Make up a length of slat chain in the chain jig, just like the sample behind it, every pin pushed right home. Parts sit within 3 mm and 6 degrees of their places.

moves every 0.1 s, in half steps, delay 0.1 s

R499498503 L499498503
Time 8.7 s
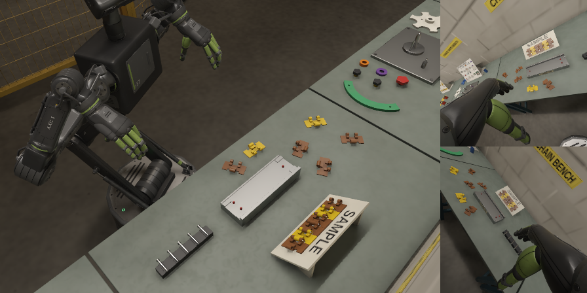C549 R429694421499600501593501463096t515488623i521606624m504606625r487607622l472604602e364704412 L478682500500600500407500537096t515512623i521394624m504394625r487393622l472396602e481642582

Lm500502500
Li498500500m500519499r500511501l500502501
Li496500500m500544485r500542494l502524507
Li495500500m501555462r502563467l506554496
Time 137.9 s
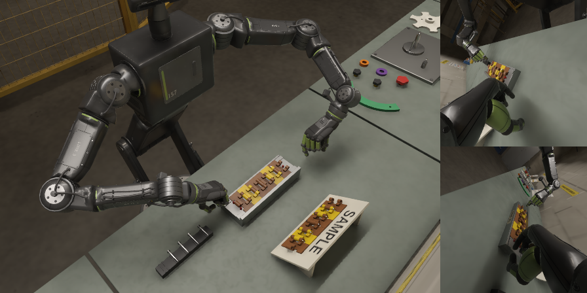C549 R489756406529595489574485566002t518535606i518559607m506544574r490540565l478539560e387710390 L577755465508597476595500532032t515486624i515421625m507457574r490460566l479460559e571689547

R406504408506498495500t500498500i500502500
R409502409506498495500
R410502410506496495500t500498500i499502500
R420502421506496495500
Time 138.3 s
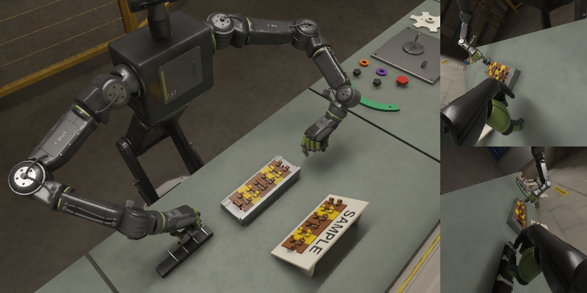C549 R469757386533594494572479566004t517533606i518561607m506543574r490540566l478539560e371697393 L577755465508597476595500532032t515486624i515421625m507457574r490460566l479460559e571689547

R435502434505498496500
R454500456504498498500
R472500474502498499500
R486500489
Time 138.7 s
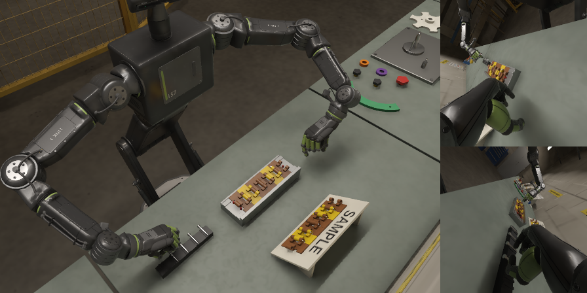C549 R456757373536593498570474566006t517532606i518562607m506543574r490540566l478539560e367692395 L577755465508597476595500532032t515486624i515421625m507457574r490460566l479460559e571689547

R495498498500500500500
hold
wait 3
R502498504
R503498505
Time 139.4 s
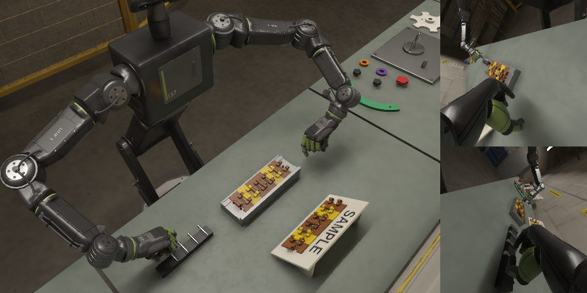C549 R455757372536593498570474566006t517532606i518562607m506543574r490540566l478539560e367692395 L577755465508597476595500532032t515486624i515421625m507457574r490460566l479460559e571689547

hold
hold
hold
R500506504
R501512506
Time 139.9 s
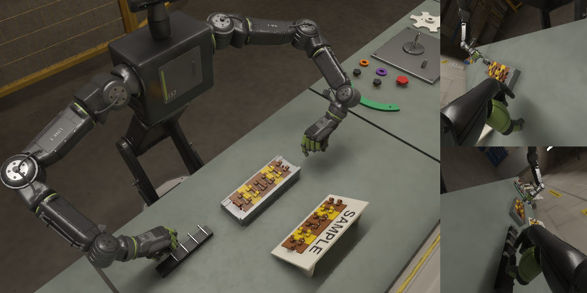C549 R455757372536593498570474566006t517532606i518562607m506543574r490540566l478539560e367692395 L577755465508597476595500532032t515486624i515421625m507457574r490460566l479460559e571689547

R500520509
R499522507
R500520504
R501512502
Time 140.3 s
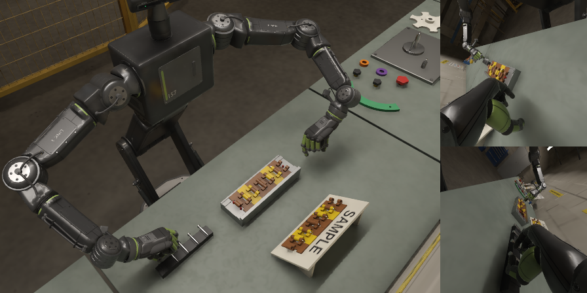C549 R456762373536593498570474566006t517532606i518562607m506543574r490540566l478539560e367695395 L577755465508597476595500532032t515486624i515421625m507457574r490460566l479460559e571689547

R499506503
R499500503
hold
hold
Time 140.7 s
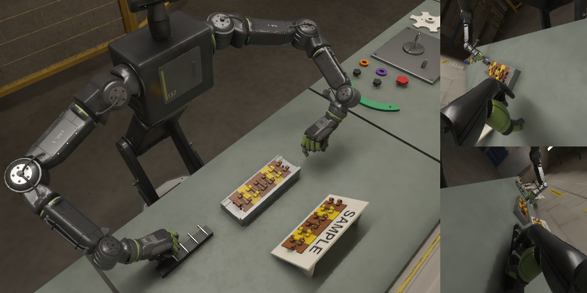C549 R456764374536593498570474566006t517532606i518562607m506543574r490540566l478539560e368696395 L577755465508597476595500532032t515486624i515421625m507457574r490460566l479460559e571689547

Rt500503499i500498499l500500499
Rt500503500i500497500l501500500
Rt500502499i500498499
Rt501504498i501496498m500500498r500500498l500501498
Rt500499500i500499500m500501501r500500501l500501500
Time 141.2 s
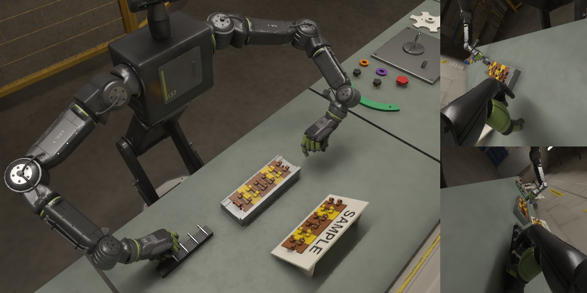C549 R456764374536593498570474566002t518534606i518560607m506543574r490540566l479539559e368696395 L577755465508597476595500532032t515486624i515421625m507457574r490460566l479460559e571689547

Rt500501500i500497500m500501499r500500499l500500499
Rt500504499i500496499m500500497r500500497l500500498
Ri501495498r500500497l501500497
Rt501506498i501495498m500500497r500500497
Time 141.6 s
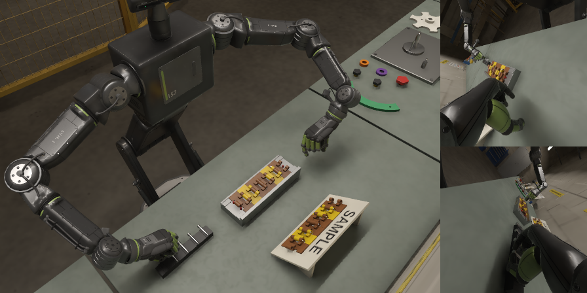C549 R456764373536593498570474566000t518536605i519557606m506543571r490540563l479540557e368696395 L577755465508597476595500532032t515486624i515421625m507457574r490460566l479460559e571689547

Ri501495498m500500497r500500497l501501498
Rt501506497i501494497m500500497l500500498
Rt501507497m500500497r500500497l500500498
Rm500500497r500501497l500500498
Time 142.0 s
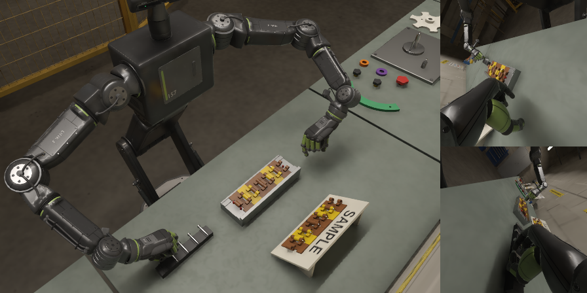C549 R456764373536593498570474566000t518537605i519557607m506543567r491540560l479540554e368696395 L577755465508597476595500532032t515486624i515421625m507457574r490460566l479460559e571689547

Rm500500497l500501498
Rm500501498l500501498
Rm500501498r499501499
R499494503
R499488503
